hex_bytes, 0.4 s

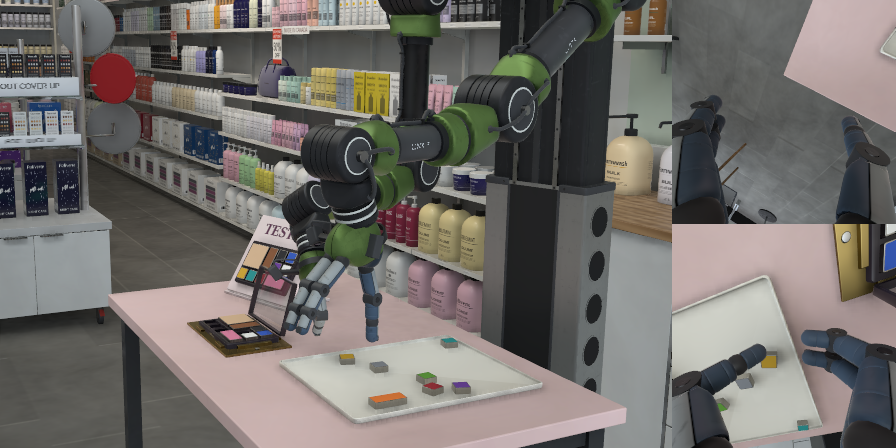R -35 521 1644, 0 100 1, -22 -1 97, 34, tips 0 -26 129, 12 25 131, -12 25 131. L 5 374 1201, -21 95 -21, 68 30 67, 126, tips 0 75 145, 12 -74 147, -12 -74 147. Base. Camera 1439, 0 19 98, 100 -1 0

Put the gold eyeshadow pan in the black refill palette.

61E71C8FC80380F8E6BB58008008008008008008008008008008047FC800800800000800800800800800800800800800800800800
